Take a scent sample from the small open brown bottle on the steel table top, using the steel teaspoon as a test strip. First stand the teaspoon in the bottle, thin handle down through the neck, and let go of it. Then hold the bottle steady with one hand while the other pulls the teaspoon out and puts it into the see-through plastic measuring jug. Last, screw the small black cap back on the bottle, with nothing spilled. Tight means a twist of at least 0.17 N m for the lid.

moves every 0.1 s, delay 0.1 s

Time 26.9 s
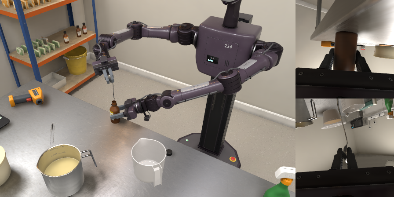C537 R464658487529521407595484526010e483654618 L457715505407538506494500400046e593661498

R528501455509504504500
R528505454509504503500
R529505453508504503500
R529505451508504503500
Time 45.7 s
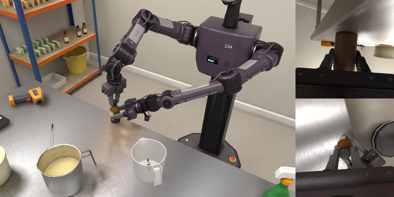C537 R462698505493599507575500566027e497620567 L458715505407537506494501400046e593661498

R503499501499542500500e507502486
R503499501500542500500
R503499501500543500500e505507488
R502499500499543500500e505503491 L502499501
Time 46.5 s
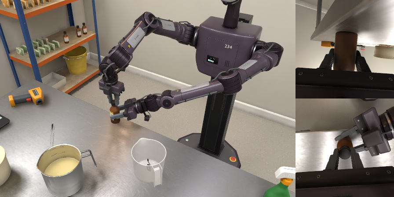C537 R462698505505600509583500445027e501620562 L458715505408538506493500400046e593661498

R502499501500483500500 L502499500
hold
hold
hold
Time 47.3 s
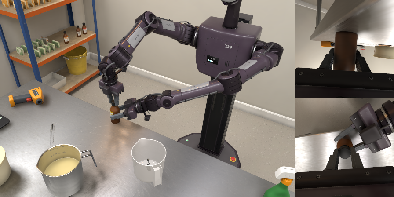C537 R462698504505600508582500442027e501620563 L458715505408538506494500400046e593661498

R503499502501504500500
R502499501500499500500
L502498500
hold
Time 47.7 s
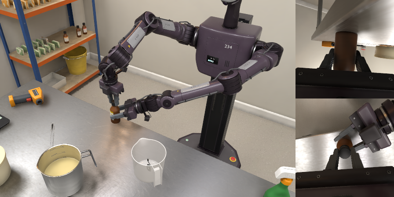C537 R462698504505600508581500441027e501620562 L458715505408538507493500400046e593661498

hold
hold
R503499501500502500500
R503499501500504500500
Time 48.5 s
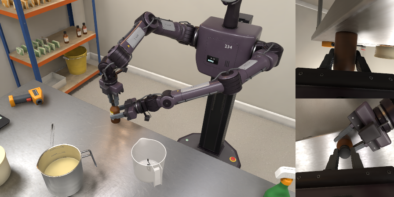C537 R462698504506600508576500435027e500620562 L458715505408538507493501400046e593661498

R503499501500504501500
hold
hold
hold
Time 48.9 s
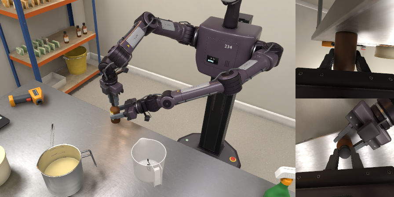C537 R462698504506600508574501432027e500620563 L458715505408538507492501400046e594661498

hold
R502499501500502500500
R502499502
hold
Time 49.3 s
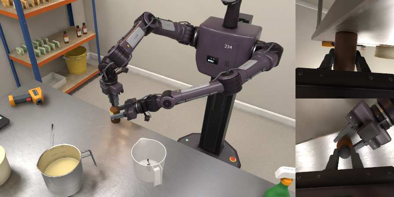C537 R462698504506600508573501432027e500621563 L458715505408538507492501400046e594661498

hold
R503499502500500500522 L502499500500499500526
hold
hold
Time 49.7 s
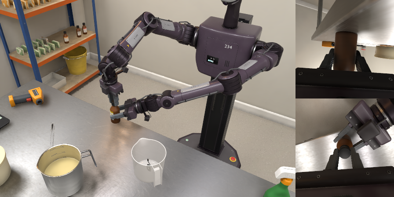C537 R462698505506600507573500432027e500620563 L458715506408538507492501400046e594661498

hold
hold
R502499501
hold
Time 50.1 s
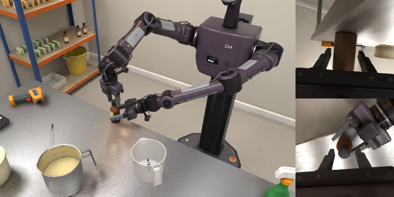C537 R462698505506600507573500432049e500620563 L458715505408538507493501400072e594661498

hold
hold
R502494502499500501500
R503487503498500502500 L504497500
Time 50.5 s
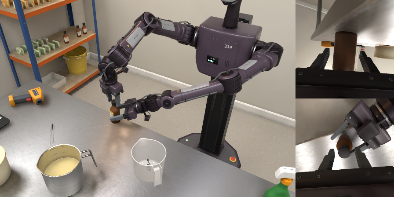C537 R462698504506600507573500432049e500621563 L458715505408538506493501400072e594661498

R506476506496500503500 L510494500
R509466509494500505500 L518491500
R514460513493500507500 L528485499
R517461516492500508500e498477544 L537480499e526480472
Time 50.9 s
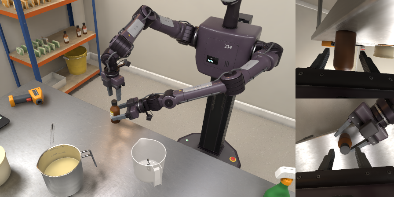C537 R463689506501600501573500432049e498614573 L461714505408538506493501400072e597659494

R514470513493500507500e503480534 L540476497e530477473
R510481509496500504500e503489518 L538475497e530479477
R505492503 L528481497500501500500e522485485
R501498500500500501500 L518489498e515492491
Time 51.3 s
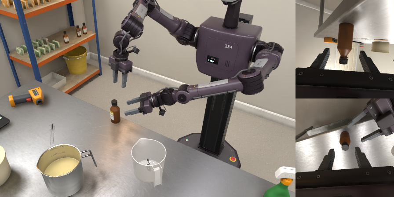C537 R469675512491599491573500432049e497606590 L480703504408538506494500400072e613647480

L509495500e507497496
R501499502500500500500 Le500499500
R502499502
hold
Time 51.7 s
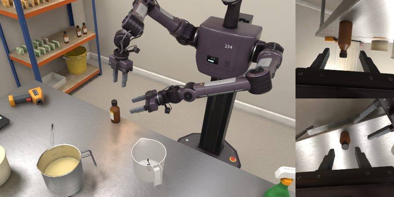C537 R469675512491599491573501432049e497605590 L482701504408538507493500400072e615646479

hold
hold
L502500499
R501499500
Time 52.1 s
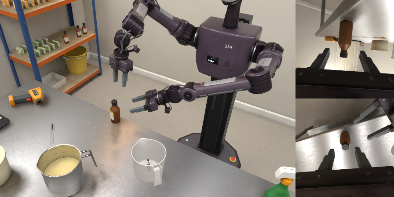C537 R469675512491599491573501432049e497605590 L482701504408538507493500400072e615646479

hold
R502500500
hold
hold
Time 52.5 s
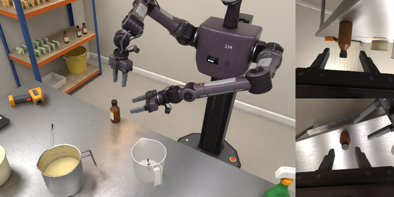C537 R469675512491599491573501432049e497606590 L483701503408538507493500400072e615646479

hold
hold
hold
hold
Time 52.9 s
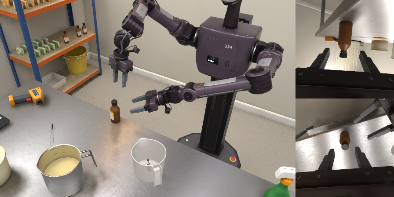C537 R469675512491599491573501432049e497606590 L483701504408538507493500400072e615646479

hold
hold
hold
hold
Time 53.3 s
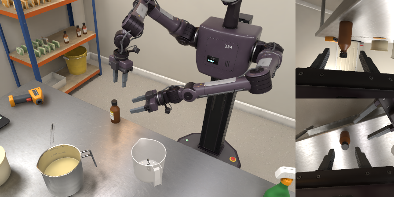C537 R469675512491599491573501432049e497606590 L483701504408538507493500400072e615646479

hold
hold
hold
hold
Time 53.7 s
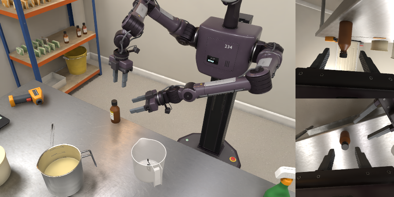C537 R469675512491599491573501432049e497606590 L483701504408538507493500400072e615646479

done
